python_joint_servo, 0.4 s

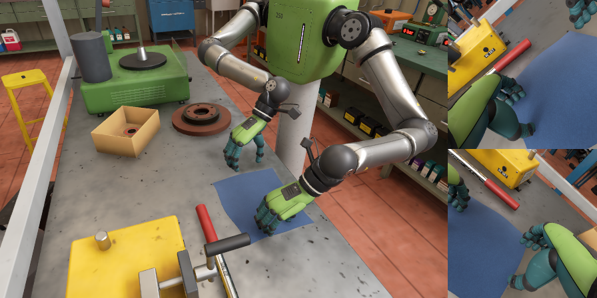R joints 75 -15 -93 76 38 -90 103, 486 234 64, 2 8 -100, 99 -14 1, 62, tips 15 8 125, 21 85 125, 4 86 126, -12 86 122, -27 88 109. L joints 15 53 -7 93 69 -66 -17, 535 408 16, -2 -8 -100, -92 40 -1, 50, tips 14 -14 125, 21 -79 126, 4 -80 125, -12 -75 122, -28 -77 109. Camera 915 716 581, -47 -66 -59, -81 59 -1
right.servo_j([1.315, -0.268, -1.626, 1.332, 0.671, -1.577, 1.789])
right.gripper.move(0.062)
right.move_thumb(0.015, 0.008, 0.125)
right.move_index(0.021, 0.085, 0.125)
right.move_middle(0.004, 0.086, 0.126)
right.move_ring(-0.012, 0.086, 0.122)
right.move_little(-0.027, 0.088, 0.109)
left.servo_j([0.256, 0.918, -0.125, 1.623, 1.202, -1.148, -0.298])
left.gripper.move(0.050)
left.move_thumb(0.014, -0.014, 0.125)
left.move_index(0.021, -0.079, 0.126)
left.move_middle(0.004, -0.080, 0.125)
left.move_ring(-0.012, -0.075, 0.122)
left.move_little(-0.028, -0.077, 0.109)

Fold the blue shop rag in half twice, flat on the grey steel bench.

right.servo_j([1.253, -0.291, -1.622, 1.271, 0.609, -1.551, 1.766])
right.move_thumb(0.015, 0.009, 0.124)
right.move_ring(-0.012, 0.087, 0.122)
right.move_little(-0.027, 0.087, 0.109)
left.servo_j([0.250, 0.914, -0.126, 1.620, 1.203, -1.142, -0.302])
left.gripper.move(0.048)
left.move_thumb(0.015, -0.015, 0.125)
left.move_index(0.021, -0.078, 0.126)
left.move_middle(0.004, -0.078, 0.125)
left.move_ring(-0.012, -0.073, 0.122)
left.move_little(-0.028, -0.074, 0.109)
